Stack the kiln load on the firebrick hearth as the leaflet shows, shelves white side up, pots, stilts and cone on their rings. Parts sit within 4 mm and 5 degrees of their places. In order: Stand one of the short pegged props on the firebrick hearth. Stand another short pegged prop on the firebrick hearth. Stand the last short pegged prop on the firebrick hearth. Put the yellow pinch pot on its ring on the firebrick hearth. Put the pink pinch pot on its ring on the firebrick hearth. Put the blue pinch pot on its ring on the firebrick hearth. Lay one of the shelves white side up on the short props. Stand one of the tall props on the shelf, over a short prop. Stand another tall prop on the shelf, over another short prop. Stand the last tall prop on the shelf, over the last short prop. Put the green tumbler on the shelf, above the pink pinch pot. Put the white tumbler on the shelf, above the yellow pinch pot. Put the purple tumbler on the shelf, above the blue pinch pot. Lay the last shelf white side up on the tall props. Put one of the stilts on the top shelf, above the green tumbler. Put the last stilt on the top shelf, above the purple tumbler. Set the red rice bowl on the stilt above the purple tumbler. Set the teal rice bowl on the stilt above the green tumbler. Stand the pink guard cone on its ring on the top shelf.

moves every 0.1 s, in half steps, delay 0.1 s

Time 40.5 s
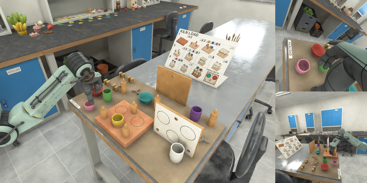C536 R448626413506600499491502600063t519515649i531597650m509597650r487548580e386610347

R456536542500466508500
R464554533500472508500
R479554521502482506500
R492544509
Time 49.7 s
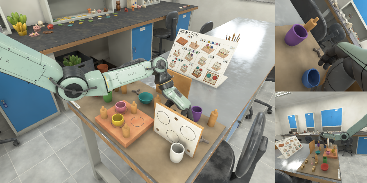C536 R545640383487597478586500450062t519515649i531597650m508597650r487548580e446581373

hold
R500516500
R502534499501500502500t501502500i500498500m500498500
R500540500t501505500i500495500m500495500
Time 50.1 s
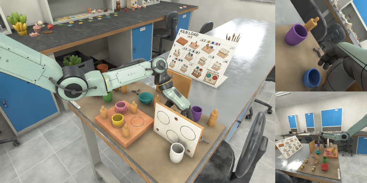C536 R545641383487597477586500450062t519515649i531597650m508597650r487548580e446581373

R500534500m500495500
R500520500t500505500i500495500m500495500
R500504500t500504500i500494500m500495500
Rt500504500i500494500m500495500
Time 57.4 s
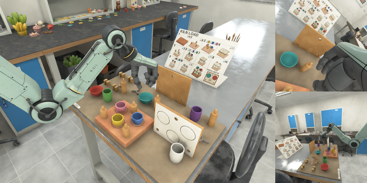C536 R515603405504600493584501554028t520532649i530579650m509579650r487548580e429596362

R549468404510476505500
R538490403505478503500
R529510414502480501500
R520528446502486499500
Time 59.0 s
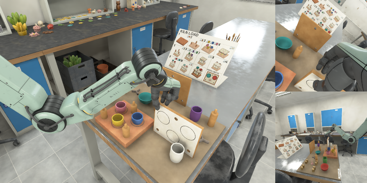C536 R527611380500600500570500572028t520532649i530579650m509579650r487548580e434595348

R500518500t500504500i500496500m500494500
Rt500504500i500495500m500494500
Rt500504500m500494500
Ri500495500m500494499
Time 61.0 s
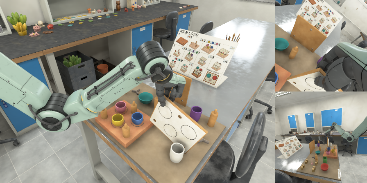C536 R531600376500600501570500572004t519542649i530565649m506565650r487550571e443589347

R510430491498498499500
R499440496494490495500m501485492r500501498
R485452500491480490500
R477468500487474485500
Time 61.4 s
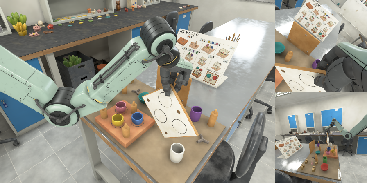C536 R532587374502600498566500575004t520541649i530565649m508565650r487551568e448584346

R473480502486474481500
R470494503486476479500
R471504500485476477500
R475510499487476479500
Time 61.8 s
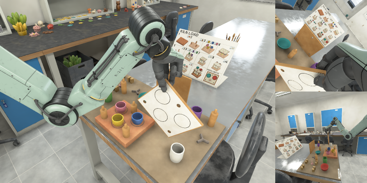C536 R527585374519598490550499587004t521541649i530565649m509564650r487551567e443588347

R479516498491476484500
R487520498495482489500
R493520498496488493500
R496510499
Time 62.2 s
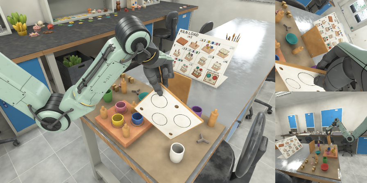C536 R524589374530595488537500593004t521541649i530565649m509564651r487551567e438592347

Rt500528489i498490496m497485491r500501500
hold
hold
R498496501499500498500
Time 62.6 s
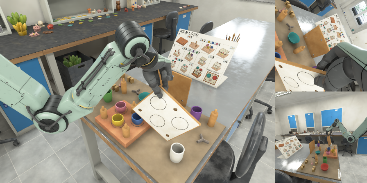C536 R524590373532594488535500594004t521541649i530565649m505564650r487552567e437593347

hold
R488500510
R479506521
R476510526
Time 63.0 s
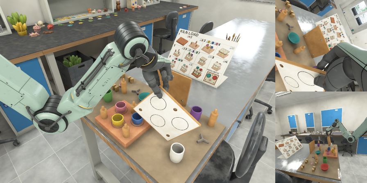C536 R523591375532594488535500594004t521541649i530565649m505563650r487552567e435594348

R476510524
R485514513
R495514504t499528489
hold
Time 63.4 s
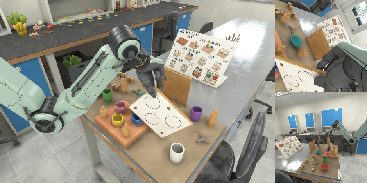C536 R519595379532594488535500594004t521541649i530565649m505563650r487552567e431597349

R499504498
hold
hold
R517500493
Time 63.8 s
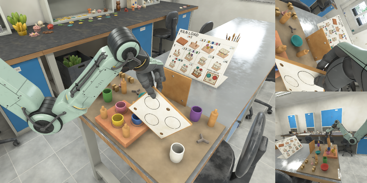C536 R519595379532594488534500594004t520541649i530565649m505563650r487552567e431597349

R533498484
R545498476t498528489m502485492
R555500474
R559502472
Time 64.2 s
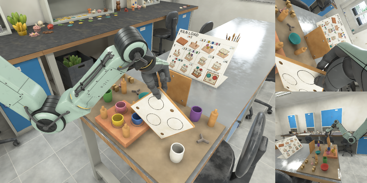C536 R526594375532594488535500594004t520542649i530565649m508564650r487552567e438593347

R557506473
R557510475
R555512475
R555516475
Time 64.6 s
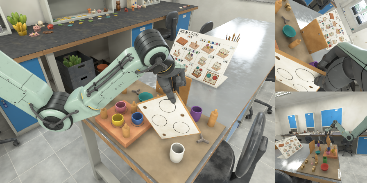C536 R538595370532594488534500594004t520542649i530565649m511564651r487552567e444588345

R555518475
R556518477
R554520478
R552522479
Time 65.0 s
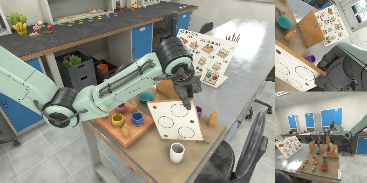C536 R552599364531594488535500594004t519542649i530565649m511565651r487552567e452581342

R550524479t501528490i499491497m496484490
R548526480
R546528480
R539526484
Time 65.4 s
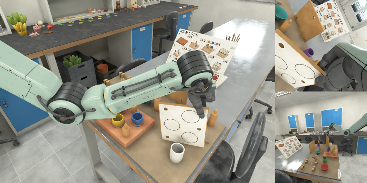C536 R563605360531594488535500594004t519542649i531565649m512565651r487552567e458574340

R528518490t502528489m495483490
R515506494
hold
Rt503528489i498492497m495482489
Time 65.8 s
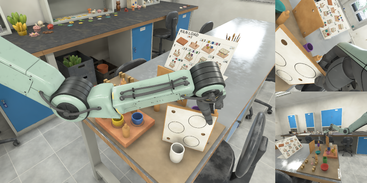C536 R568609358531594488535500594004t518541649i531564649m512565651r487552567e460571339

hold
R502500499t503522493i498494498m497486492
R499500498t501508498i499498499m505495498
R498500494500500500500t500499500i500501500m507502501
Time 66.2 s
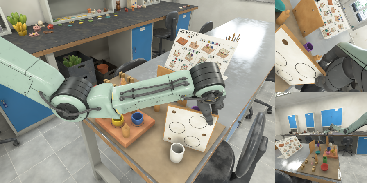C536 R568609358532594488534500594004t518541649i531565649m504564650r487552567e460572339

Rt500499500i501502500m504503501
R498502499t499499500m502503500
Rt500499500i500502500
Rt500496499i500504499m501503499
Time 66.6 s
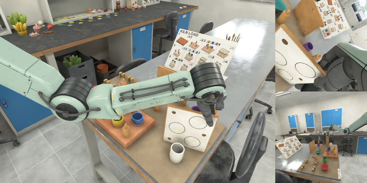C536 R568609357532594488534500594009t519539649i532567650m511567651r487552567e460572339

Rt500495499i499508500m499508499r500498505
Rt501497500i500506501r500496508
Rt501500500m498505500r500497509
Rt501502500m498501500r500499507
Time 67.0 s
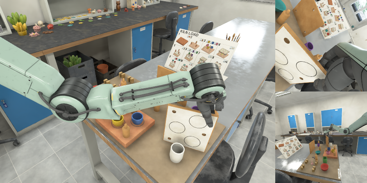C536 R568609357532594488534500594021t519535649i531574650m511575650r487549573e460572339

Rm498500500
Rt500502500r500500503
Rt500501500
hold
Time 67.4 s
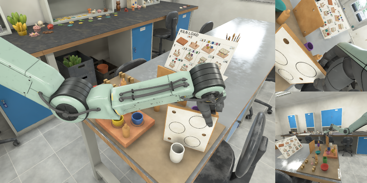C536 R568609357532594488534500594019t520537649i531574650m509575650r487549579e460572339

R498500501
R485500506501500502500
R470500511501498504500
R456500515502498508500
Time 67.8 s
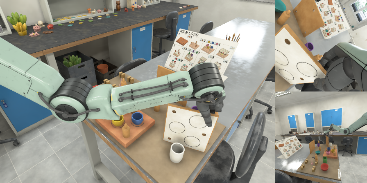C536 R565609358531594489534500594018t520537649i531574650m509575650r487548580e458574339

R449500517505498509500
R449498517504498507500
R451500517502498508500t500502500i499497500m500498500
R458502514503498510500t500505500i499494500m500495500
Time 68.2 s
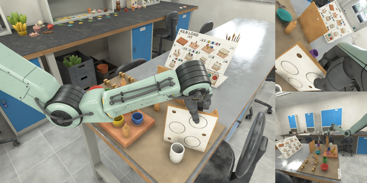C536 R556608361527596491533499594018t520537649i531574650m509575650r487548580e453579340

R468500511i500494500
R481500506501500504500t500505500m500495500
Rt500499500i500500499m500495500
Rt500499500m500495500
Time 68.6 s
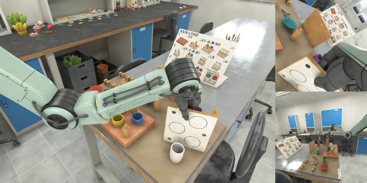C536 R548609364523597493532499595009t519541649i531569651m509570650r487548580e450583341

Rm500498500
Rt501514496i499493498m499496498r500500499
Rt503527491i498487496m499492495r500500496
Rt504534485i497483494m498487492
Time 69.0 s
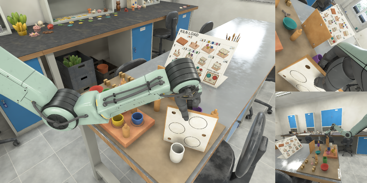C536 R548609364523597493532499595008t519541649i530568649m508567650r487548579e450583341

Rt504532486m499486492r500500496
R500500500r500500497
Rt504530487r500500497
Rm498486493r500500497
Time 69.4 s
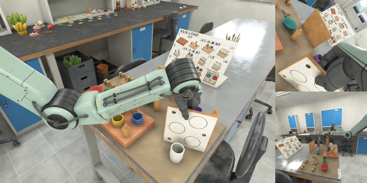C536 R548609364523597493532499595004t519544648i531567650m509567649r487549574e450583341

Rr500501497
R500496500
R499482498r500501497
R500464500498498501500
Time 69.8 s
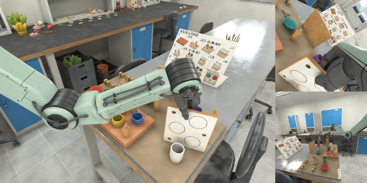C536 R548609364522597493532499595004t519544648i531567650m508567650r487550571e450582341

R498454509492494502500
R495452520487488506500i497484493r500501498
R493466531479484508500
R491478540474480510500
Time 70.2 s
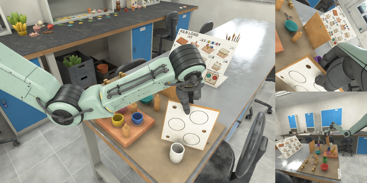C536 R548601365520597489527505596004t519544648i531567650m508567650r487550569e455578342

R490488543472478510500
R489488541471478508500
R488492539471478508500
R487492539471478507500
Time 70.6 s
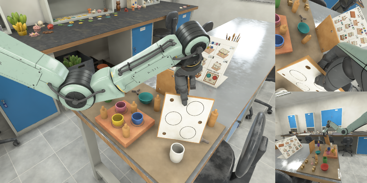C536 R546599374516594470508529595004t519544648i531567649m507567650r487551567e461569354

R485494540470480505500
R485496540470480503500
R485496540469478501500
R482498539469478501500
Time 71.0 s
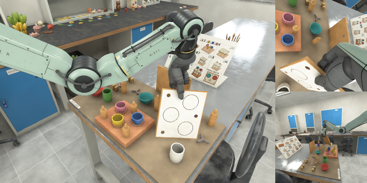C536 R543599381518587454494547588004t519543648i531566649m507567649r487551567e462566363

R480498539468480499500
R480498539468480497500
R478500538469480494500
R475502536469480493500
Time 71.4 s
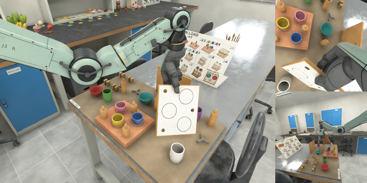C536 R540599388527575439481566572004t519543649i531566649m507567649r487551567e460564374

R473504535469480493500
R470504534470480490500
R464506533469478488500
R457508531469478486500
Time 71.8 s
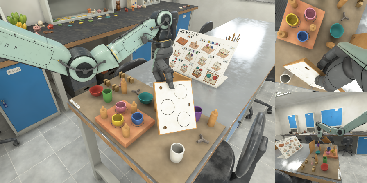C536 R535600397543556429475583550004t519543649i531566649m507567649r487551567e450571385

R445512525470480484500
R431514520472480483500
R417520514472480481500
R407526510473482479500
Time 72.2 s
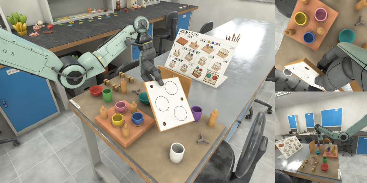C536 R522603402560535429478593528005t519543649i531566649m507567649r487551567e432585387

R402530508473482479500
R400532508474482476500
R400534506476482474500
R402536506476482474500i496484493m500487494r500501500
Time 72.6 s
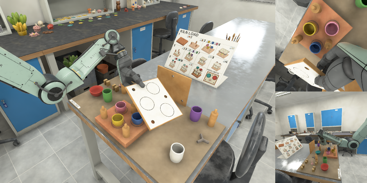C536 R504608404573516433489599511005t519543649i531566649m507567649r487551567e415597382

R404536507478482473500
R407536509479482471500
R410538507479482473500
R420538505482484474500
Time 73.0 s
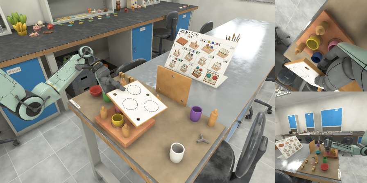C536 R481617407583488446510599494005t519543649i530566649m509567649r487552567e391607367

R442534502487490479500
R467526501492494486500
R488514501
R498504499
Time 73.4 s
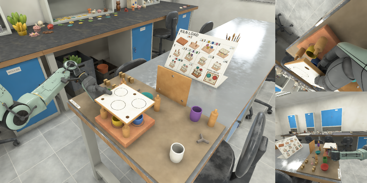C536 R470623408585475454522597489005t519543649i529566649m509567649r487552567e387609362

hold
R499496498497500497500
R499496498496500495500
hold
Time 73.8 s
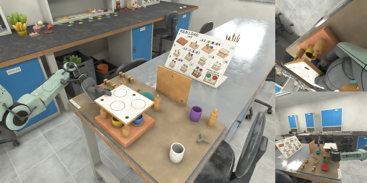C536 R470623408585475454522597488005t519543649i529567649m509567649r487552567e387609362

hold
R500508500496502495500
R499520498496504495500
R499522498496506495500
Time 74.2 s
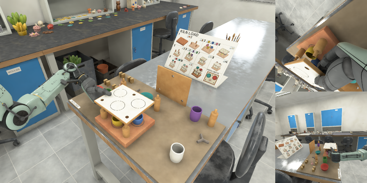C536 R469625408584473453523596487005t519543649i529566649m509567649r487552567e387609363

R499518498
R500510500497502497500
hold
hold
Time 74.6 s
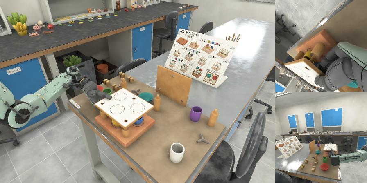C536 R469629408583472451524596485005t519543649i529567649m509567649r487552567e387608364

hold
R498502499499500498500
R498510499500500500500
R499512498
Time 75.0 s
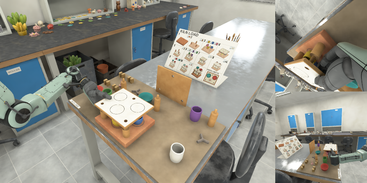C536 R469629408583473451523596486005t519543649i529566649m509567649r487552567e387608364

R499510498
R499506498502500501500
R498502501507500508500
R498498501508500514500
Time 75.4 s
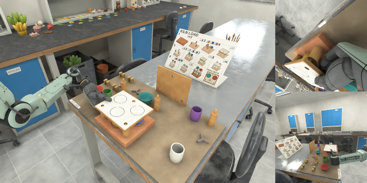C536 R469633408584477451519597488005t519543649i529567649m509567649r487552567e387608364

R499498498509500516500
R499500498511500518500
R498500501512500519500
R500500500512500519500
